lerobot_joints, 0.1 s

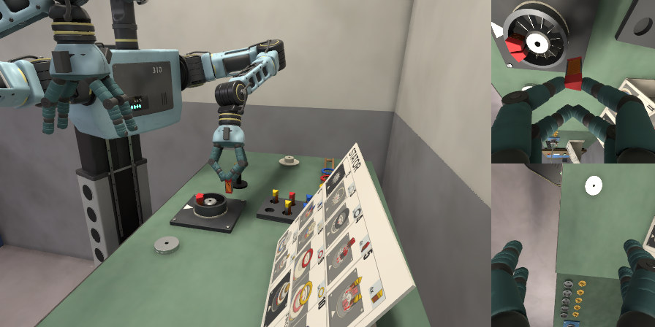R joints 109 77 -74 123 113 -115 23, 341 -304 321, 0 0 -100, 88 47 0, 112, tips 19 -66 131, 19 66 131, -19 66 131, -19 -66 131. L joints 105 37 -112 126 80 -51 -61, 393 10 128, 20 -36 -91, 89 46 1, 13, tips 18 15 130, 19 -15 131, -19 -5 127, -19 6 127. Torso joints 729. Base. Camera 867 -594 451, -53 77 -35, 82 57 0
{"right_j1.pos": 108.5, "right_j2.pos": 77.5, "right_j3.pos": -74.4, "right_j4.pos": 122.9, "right_j5.pos": 113.3, "right_j6.pos": -115.3, "right_j7.pos": 23.2, "right_grip.pos": 100, "right_thumb_x.pos": 18.6, "right_thumb_y.pos": -65.9, "right_thumb_z.pos": 131.1, "right_index_x.pos": 18.6, "right_index_y.pos": 65.8, "right_index_z.pos": 131.2, "right_middle_x.pos": -18.6, "right_middle_y.pos": 65.8, "right_middle_z.pos": 131.2, "right_ring_x.pos": -18.6, "right_ring_y.pos": -65.8, "right_ring_z.pos": 131.2, "left_j1.pos": 105.2, "left_j2.pos": 36.8, "left_j3.pos": -111.9, "left_j4.pos": 125.7, "left_j5.pos": 79.9, "left_j6.pos": -51.2, "left_j7.pos": -60.6, "left_grip.pos": 12, "left_thumb_x.pos": 18.2, "left_thumb_y.pos": 14.5, "left_thumb_z.pos": 130.0, "left_index_x.pos": 18.6, "left_index_y.pos": -14.7, "left_index_z.pos": 130.8, "left_middle_x.pos": -18.6, "left_middle_y.pos": -5.4, "left_middle_z.pos": 127.2, "left_ring_x.pos": -18.6, "left_ring_y.pos": 5.6, "left_ring_z.pos": 127.1, "t1.pos": 728.7, "forward.pos": 0.0, "left.pos": 0.0, "turn_left.pos": 0.0}

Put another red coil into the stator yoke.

{"right_j1.pos": 108.5, "right_j2.pos": 77.5, "right_j3.pos": -74.4, "right_j4.pos": 122.9, "right_j5.pos": 113.2, "right_j6.pos": -115.3, "right_j7.pos": 23.2, "right_grip.pos": 100, "right_thumb_x.pos": 18.6, "right_thumb_y.pos": -65.8, "right_thumb_z.pos": 131.2, "right_index_x.pos": 18.6, "right_index_y.pos": 65.7, "right_index_z.pos": 131.2, "right_middle_x.pos": -18.6, "right_middle_y.pos": 65.7, "right_middle_z.pos": 131.2, "right_ring_x.pos": -18.6, "right_ring_y.pos": -65.7, "right_ring_z.pos": 131.2, "left_j1.pos": 103.8, "left_j2.pos": 35.4, "left_j3.pos": -112.1, "left_j4.pos": 127.4, "left_j5.pos": 80.0, "left_j6.pos": -50.2, "left_j7.pos": -64.3, "left_grip.pos": 0, "left_thumb_x.pos": 18.2, "left_thumb_y.pos": -0.3, "left_thumb_z.pos": 124.0, "left_index_x.pos": 18.6, "left_index_y.pos": 8.7, "left_index_z.pos": 119.6, "left_middle_x.pos": -18.6, "left_middle_y.pos": 7.7, "left_middle_z.pos": 120.4, "left_ring_x.pos": -18.6, "left_ring_y.pos": -6.6, "left_ring_z.pos": 120.7, "t1.pos": 728.7, "forward.pos": 0.1, "left.pos": 0.0, "turn_left.pos": 0.0}
